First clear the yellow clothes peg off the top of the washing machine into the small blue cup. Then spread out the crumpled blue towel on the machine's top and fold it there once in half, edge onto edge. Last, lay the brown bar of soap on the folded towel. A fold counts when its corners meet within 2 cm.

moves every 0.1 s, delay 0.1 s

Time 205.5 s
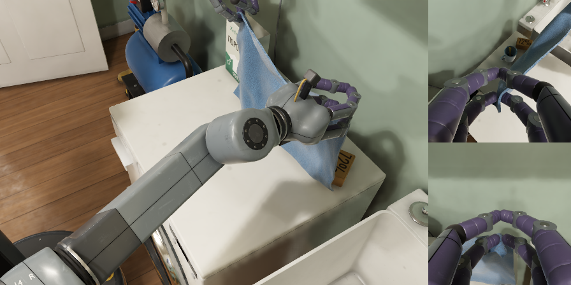C551 R560636384575528560562500422000t522496676i522508677m478512677r478492677e429621273 L518637460560577478466500406000t522505677i522493678m478489677r478507677e381624493

hold
hold
hold
hold
hold
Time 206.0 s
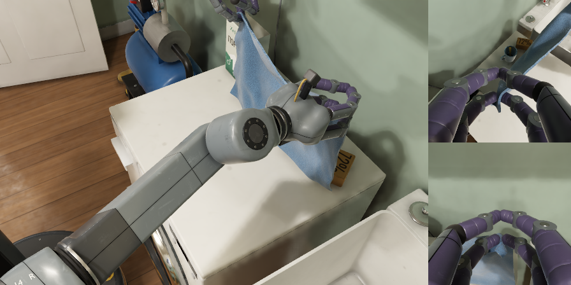C551 R560636384575528560562500422000t522496676i522508677m478512677r478492677e429621273 L518637460560577478466500406000t522505677i522493678m478489677r478507677e381624493

hold
hold
hold
hold
hold
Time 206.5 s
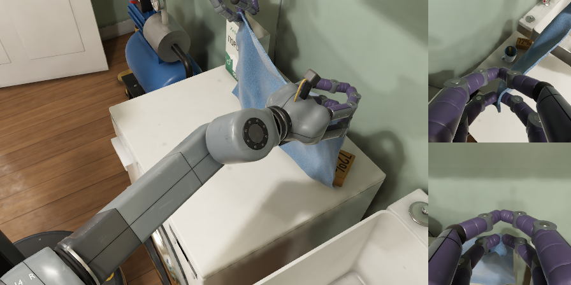C551 R560636384575528560562500422000t522496676i522508677m478512677r478492677e429621273 L518637460560577478466500406000t522505677i522493678m478489677r478507677e381624493

hold
hold
hold
hold
hold
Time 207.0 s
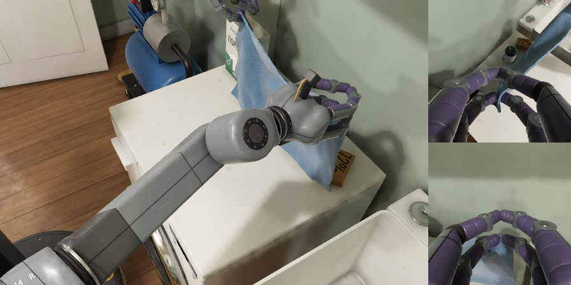C551 R560636384575528560562500422000t522496676i522508677m478512677r478492677e429621273 L518637460560577478466500406000t522505677i522493678m478489677r478507677e381624493

hold
hold
hold
hold
hold
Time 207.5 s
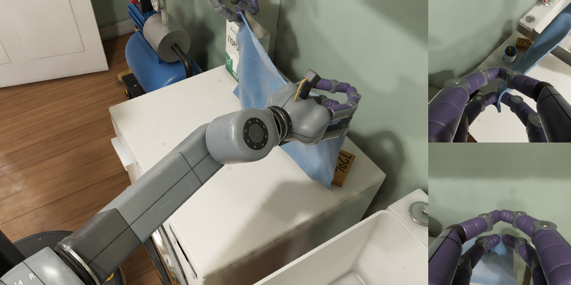C551 R560636384575528560562500422000t522496676i522508677m478512677r478492677e429621273 L518637460560577478466500406000t522505677i522493678m478489677r478507677e381624493

hold
hold
hold
hold
hold
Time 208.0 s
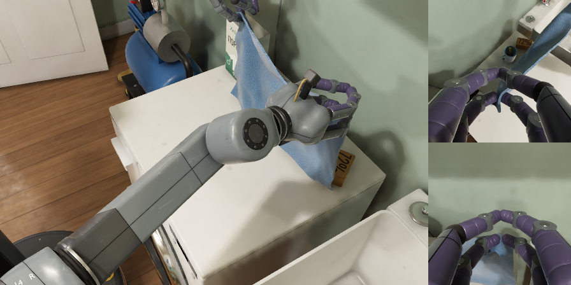C551 R560636384575528560562500422000t522496676i522508677m478512677r478492677e429621273 L518637460560577478466500406000t522505677i522493678m478489677r478507677e381624493

hold
hold
hold
hold
hold
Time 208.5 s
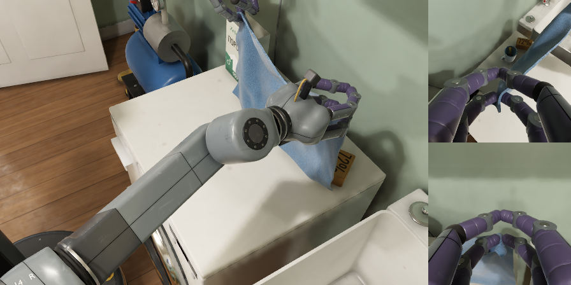C551 R560636384575528560562500422000t522496676i522508677m478512677r478492677e429621273 L518637460560577478466500406000t522505677i522493678m478489677r478507677e381624493

hold
hold
hold
hold
hold
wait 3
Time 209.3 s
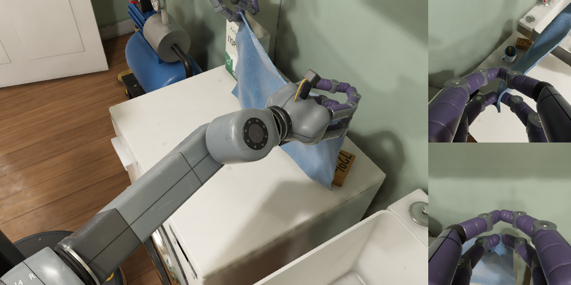C551 R560636384575528560562500422000t522496676i522508677m478512677r478492677e429621273 L518637460560577478466500406000t522505677i522493678m478489677r478507677e381624493

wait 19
R487508494500500501500e494506487 L486509496501501501500
R474518489499500502500e488513476 L472519492501502502500
R468524484498500503500e486515473 L466523489501502503500
R468525485497500503500e485512474 L466524486502502504500
R471529485497500504500 L469529485502503505500
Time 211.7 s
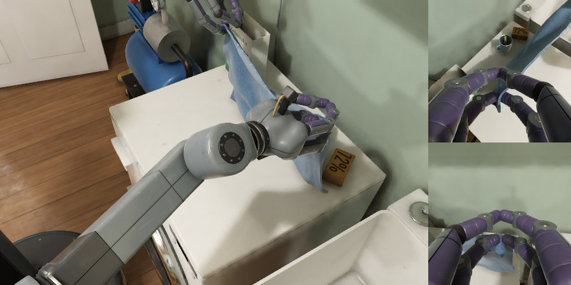C551 R550644379575531559562500422000t522496676i522508677m478512677r478492677e425626265 L506645457557579478464500407000t522505677i522493678m478489677r478507677e373630491

R474532486496499505500 L473532485502504505500
R475532486496499505500 L475533485503504505500
R474532485496499505500 L474532484503504506500e485514491
R473532485496499505500 L474531483502504506500e487517489
R474531485496500505500 L474531483502504505500e485509491
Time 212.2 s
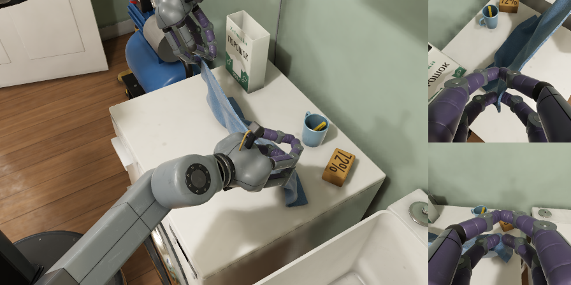C551 R535661371571541557563499422000t522496676i522508677m478512677r478492677e417631253 L491663448548585479458501409000t522505677i522493678m478489677r478507677e361636486

R475532486496500505500e488500483 L474532484503503505500e482504494
R475532486496499505500e489499484 L474532484503503506500e484513488
R475531485496499505500 L474533484502504506500e485513487
R475531485496499506500 L475532483502504505500e485504492
R475531485496499505500 L474532483502504505500e485508489
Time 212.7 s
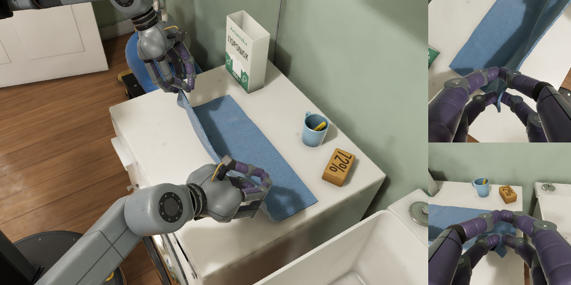C551 R521679363566552554563499423000t522496676i522508677m478512677r478491677e410632244 L477681439539590480452501412000t522505677i522493678m478489677r478507677e352642480

R475531486496499505500 L474531484502504506500e486513486
R474532486496500505500 L474532484503503506500e487507489
R476531486496500505500 L476532484503503505500
R479531489497499505500 L479531487502503504500
R484529491498499503500 L484528490501503503500
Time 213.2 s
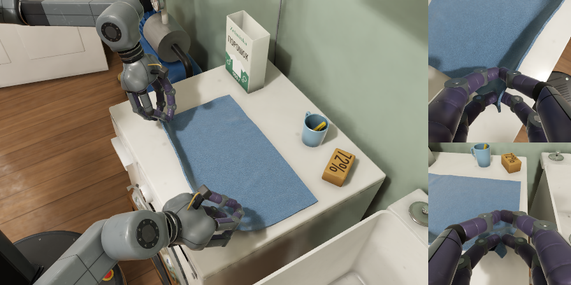C551 R507697355561561550564500423000t522496676i522508677m478512677r478491677e403635238 L463699430529594482446501416000t522505677i522493678m478489677r478507677e344645475

R490524495498500502500 L489524493501502503500
R494519497 L493518496
R497509498e500500500 L497510498
R499503499e502496499 L499503500
Re502498500
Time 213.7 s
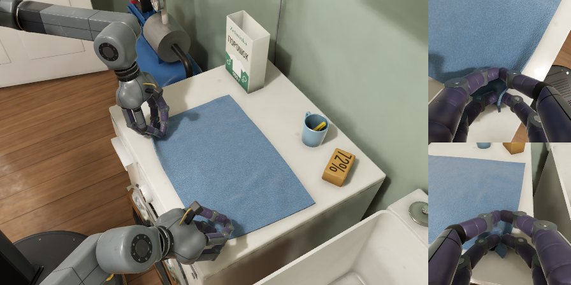C551 R503707352559564549564500423000t522496676i522508677m478512677r478491677e399638237 L458709427526595483445500417000t522505677i522493678m478489677r478507677e341644475

hold
L500500500
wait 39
Rt500523486i500464477m500463478r500537477 Lt500474484i500539474m500537478r500463476
Rt500505494i500485489m500482490r500517489 Lt500493493i500517488m500517490r500484489
Rt500485499i500510498m500507498r500491498 Lt500514498i500490497m500493498r500511498
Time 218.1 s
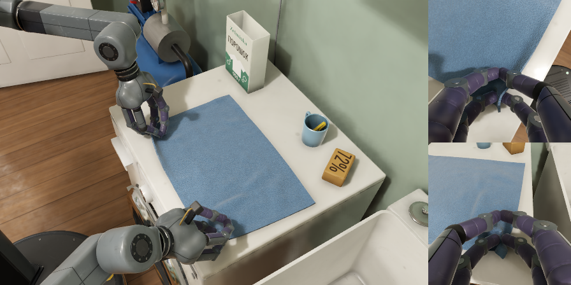C551 R503707352559564549564500423000t522495676i522508677m478512676r478491677e400638237 L458709428526595483445500417000t522505677i522493678m478489677r478507677e341644474

Rt500483500i500520500m500516500r500482499 Lt500517499i500480499m500484500r500520499
Rt500480502m500518501r500480500 Lt500520501m500481501r500522500
Rm500514501 Lm500486501r500515501
Rm500505500r500494500 Li500494500m500495500r500505500
Rr500500501
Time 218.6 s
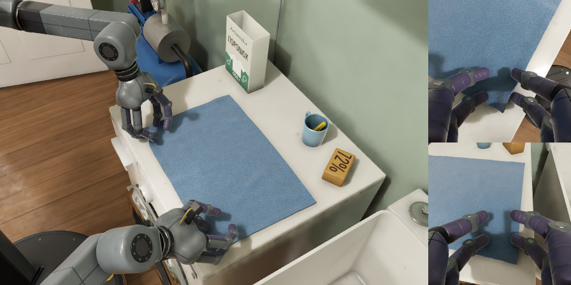C551 R503707352559564549564500423034t522473676i522526676m478529676r478471676e400638237 L458709428526595483445500417034t522527676i522474676m478472676r478529675e341644474

Rm500499500r500502500 Li500499500m500501500
hold
Rm500499500
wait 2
R500497500 L496491498
R500495500 L492483496500499500500
R499492499 L493483496500494500500
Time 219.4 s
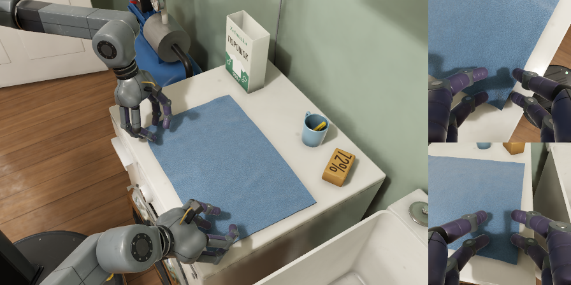C551 R503706352559564549564500423036t522472676i522527676m478528676r478472676e400638237 L457706427526595483445500417036t522528676i522472676m478472676r478528675e341644474

R499490499 L496489498500488501500
R499490500 L499494501500485501500
R499492500 L501496502500484501500
R497493499 L501497502501484501500e500510492
R495493498500501501500 L500497501501484501500
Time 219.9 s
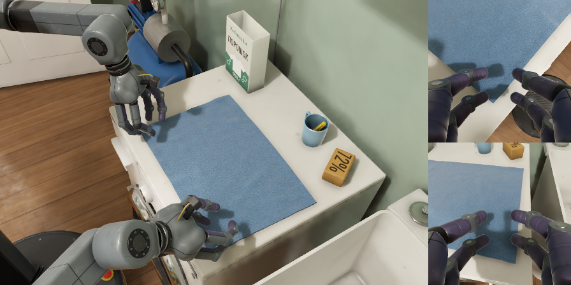C551 R502701352559564549564500423036t522472676i522527676m478528676r478472676e400635236 L456701427528595489467499406036t522528676i522472676m478472676r478528675e338646472

R493494497500502500500 L500497501500484501500
R492496497500503500500 L500497501500484501500
R492497498500503500500 L500497501501485501500
R493496498500503500500 L500497501501486501500
R494497498 L501498501500488501500
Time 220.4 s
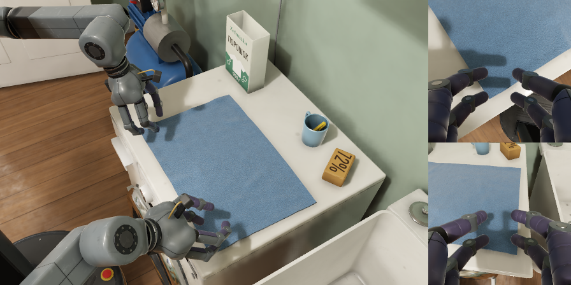C551 R498699351561564547561500421036t522472676i522527676m478528676r478472676e397636234 L456700428528596499496500400036t522528676i522472676m478472676r478528675e339651468

R494498498500501500500 L500498501500490501500
R497500499500501500500
R499500500
hold
hold
R503510500499502501500 L501508501500493500500
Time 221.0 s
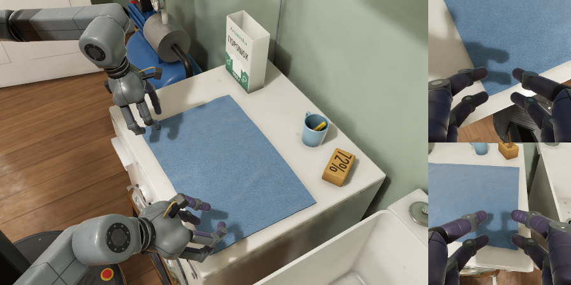C551 R496698350562564545559500419036t522472676i522527676m478528676r478472676e395637233 L456699429527596502508500400036t522528676i522472676m478472676r478528675e341653467

R505519501498504502500 L502516501500486500500e500512489
R504523501499503502500e506507509 L502520501500485500500
R502521501e503506506 L502520501500488500500
R501515500e500507505 L500518500500493500500
R500509500e498506503 L499515500
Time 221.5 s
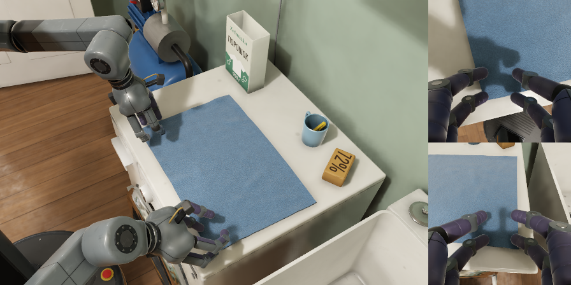C551 R498707350562566542556500417036t522472676i522527676m478528676r478472676e397640236 L457707429526596507527500404036t522528676i522472676m478472676r478528675e341658463

R500503499499500500500 L499509501
hold
L500502500r500499501
R500502500
Rt500505500i500495500m500497501r500503501 Lt500496500i500504500m500503501r500497501
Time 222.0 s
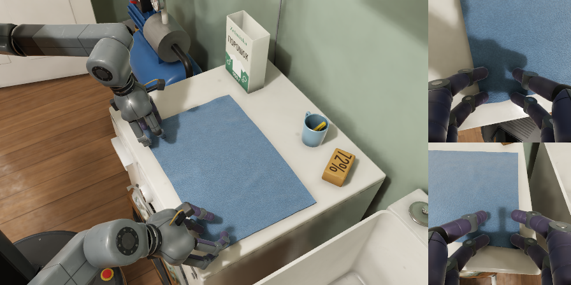C551 R498709350562567542556499417036t522472676i522527676m478527676r478473676e397641237 L457711430526596508529500404036t522528676i522472676m478473675r478528676e340658462

R500502500t500506500m500496501r500504501 L500502500t500495500i500505500r500495500
Ri500495500m500495500r500505500 Li500505500m500504500r500495500
Rt500506500i500494500m500494500r500506500 Lt500495500i500505500m500505500r500495500
Rt500506500i500495500m500494500r500506500 Lt500495500i500505500m500505500r500495500
Rt500506500i500494500m500494500r500506500 Lt500495500i500505500r500495500
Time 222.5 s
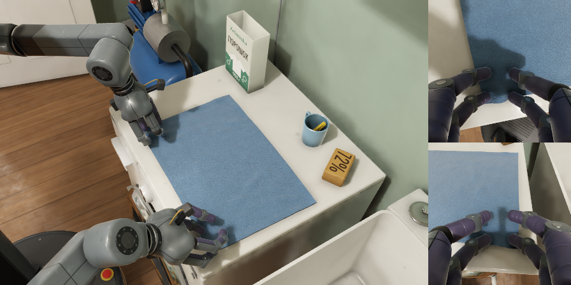C551 R498709350562567542556499417022t522480676i522521676m478523676r478476676e397641237 L457711429526596508529500404024t522522676i522478676m478477676r478524676e340658462

Rt500506500i500494500m500494500r500507500 Lt500495500i500505500m500504500r500494500
Rt500506500i500494500m500494500r500508499 Lt500495500i500505500m500504500r500494500
Rt500506500i500494500m500494500r500508499 Lt500495500i500505500m500504500r500498499
Rt500506500i500494500m500494500r500504499 Lt500495500i500505500m500504500r500499499
Rt500506500i500494500m500494500 Lt500495500i500505500m500504500
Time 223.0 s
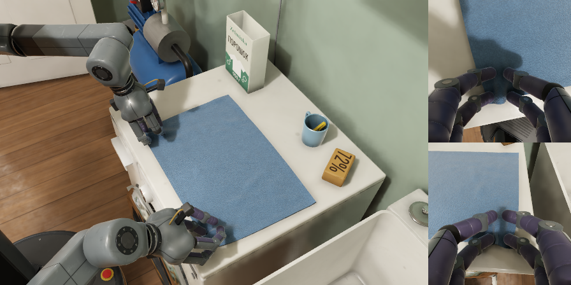C551 R498709351562567542556500417004t522489676i522512676m478515676r478481677e397641237 L457711429526596507530499404009t522514676i522486676m478483675r478522676e340658462

Rt500506500i500494500m500494500 Lt500495500i500505500m500504501r500499500
Rt500506500i500494500m500494500 L500502500t500495500i500505500m500504501r500499500
Ri500493499m500493499 Lt500495500i500505500m500504501
Ri500492498m500493499 Lt500495500i500506500m500505500r500499500
Rt500505498i500494497m500497499r500505498 Lt500494500i500507499m500505500
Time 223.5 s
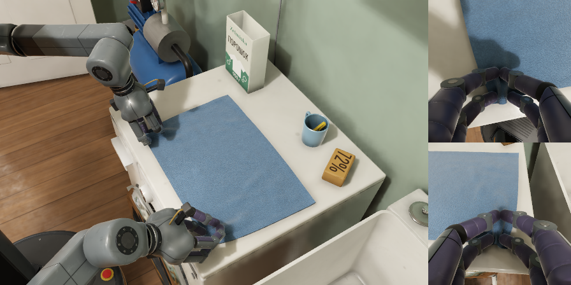C551 R498709351562567542556500417000t522494678i522509678m478507676r478480677e397641237 L457711429526596507530499404000t522507676i522491677m478489676r478523676e340658462

Rt500512494i500484492m500489494r500515494 Lm500505500
Rt500521489i500471484m500477487r500529487 Li500507498m500504500
Rt500530482i500459473m500466477r500540478 Lm500504500
Rt500531481i500457472m500464476r500541477 Lm500504500
Lt500490495i500513494m500506497r500492497
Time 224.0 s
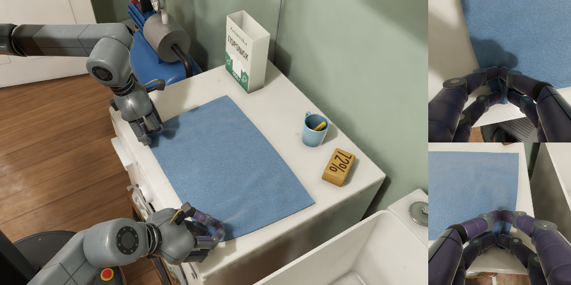C551 R498709351562567542556500417000t522496677i522508677m478503675r478484676e397641237 L457711429526596507530499404000t522506678i522491678m478495676r478523676e340658462

Ri500457472 Lt500480490i500528485m500520489r500476491
Lt500471483i500541474m500532479r500463482
Lt500469481i500544471m500533477r500461480
hold
Lr500463481
L500501501501500500500
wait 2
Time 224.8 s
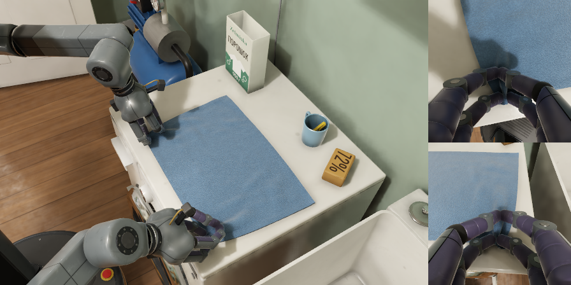C551 R498709351562567542556500417000t522496677i522508677m478503675r478484676e397641237 L457711429526596507530499405000t522504677i522492678m478499674r478519675e340658462

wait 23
R500502499
hold
R500502500 L501501500
hold
R500501500
L500501500
hold
R500501500 L501500500
hold
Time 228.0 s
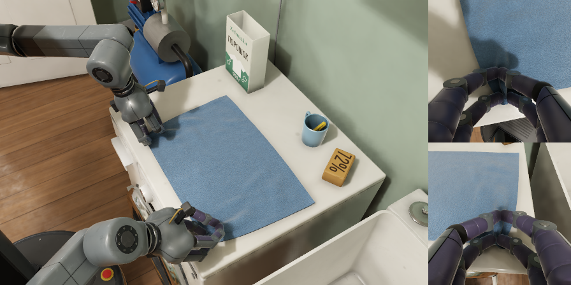C551 R498709351562567542556500417000t522496677i522508677m478503675r478484676e397642237 L457711429526596508530500405000t522504677i522492678m478499674r478519675e341658462

R500501501 L501501499
hold
hold
hold
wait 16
R506491503501501500500 L507490504
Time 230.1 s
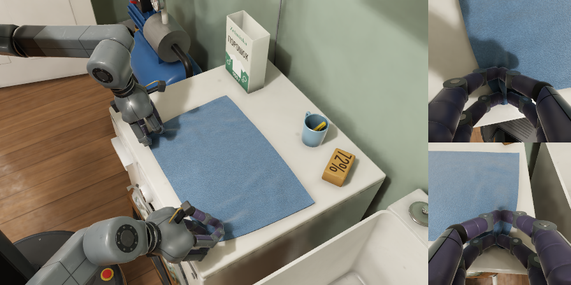C551 R498709351562567541556500417000t522496677i522508677m478503675r478484676e397642238 L457711428526596508530500404000t522504677i522492678m478499674r478519675e341658462

R513480507 L514479508
R521472511500501499500 L520472512500500499500
R526470513500502499500e522488512 L524471514e529493521
R530474515501503499500e524489517 L529475517e535491524
R534481517501503499500 L533482520
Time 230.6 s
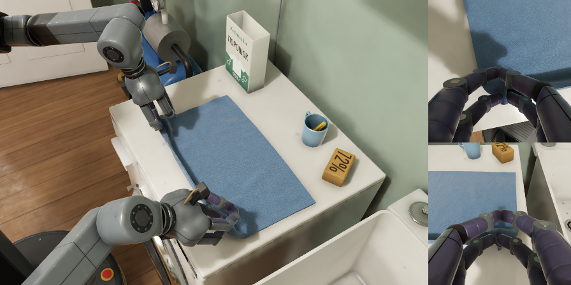C551 R508697356564565541554500416000t522496677i522508677m478503675r478484676e403638241 L467699434527596508530500404000t522504677i522492678m478499674r478519675e351658467

R537489519500503498500 L535489521500500499500
R538494519500503498500 L536494521
R537500518501503498500e520502532 L536501521501500499500
R537507518501503498500e517504534 L536507521501500498500
R533513516501503498500e513507534 L532512519
